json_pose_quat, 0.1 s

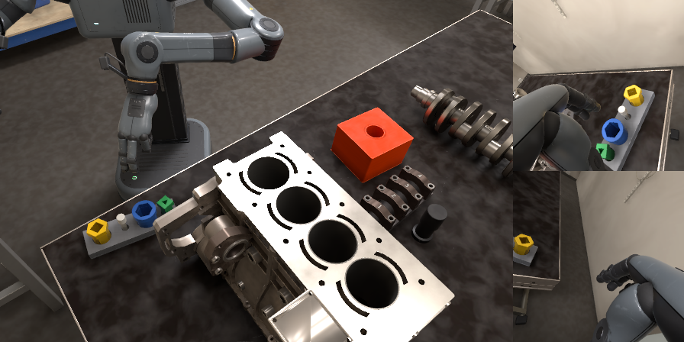R 542 -251 947, 0 0 -100, 100 0 0, 96, tips 17 -13 122, 29 106 123, 6 107 125, -18 107 121. L 587 75 907, -8 -5 -100, -98 18 7, 96, tips 17 13 122, 29 -106 123, 6 -107 125, -13 -40 67. Camera 1214 274 1568, -63 8 -77, 10 100 3
{"right": {"position": [0.542, -0.251, 0.947], "rotation": [0.000, 0.707, 0.707, 0.000], "gripper": 0.096, "thumb": [0.017, -0.013, 0.122], "index": [0.029, 0.106, 0.123], "middle": [0.006, 0.107, 0.125], "ring": [-0.018, 0.107, 0.121]}, "left": {"position": [0.587, 0.075, 0.907], "rotation": [0.047, 0.639, -0.767, -0.008], "gripper": 0.096, "thumb": [0.017, 0.013, 0.122], "index": [0.029, -0.106, 0.123], "middle": [0.006, -0.107, 0.125], "ring": [-0.013, -0.040, 0.067]}}

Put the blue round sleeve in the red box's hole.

{"right": {"position": [0.543, -0.251, 0.947], "rotation": [0.000, 0.707, 0.708, 0.000]}, "left": {"position": [0.630, 0.064, 0.852], "rotation": [0.031, 0.609, -0.793, -0.001], "ring": [-0.013, -0.040, 0.066]}}
